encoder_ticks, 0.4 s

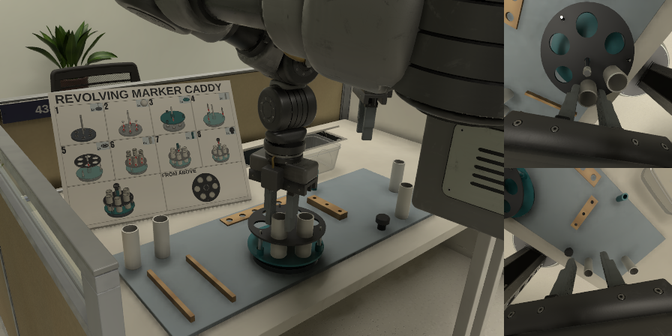R joints 106 40 -114 121 -72 4 125, 450 -270 955, -1 0 -100, 70 -71 -1, 40. L joints 95 0 -117 105 -63 -2 114, 424 27 860, 0 0 -100, -98 -17 0, 29. Torso joints 751. Base. Camera -41 581 1268, 64 -66 -39, -71 -70 3
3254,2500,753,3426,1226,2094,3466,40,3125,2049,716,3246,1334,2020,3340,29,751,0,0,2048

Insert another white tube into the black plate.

3254,2500,753,3426,1226,2094,3466,40,3121,2047,714,3243,1335,2016,3339,44,751,0,0,2048
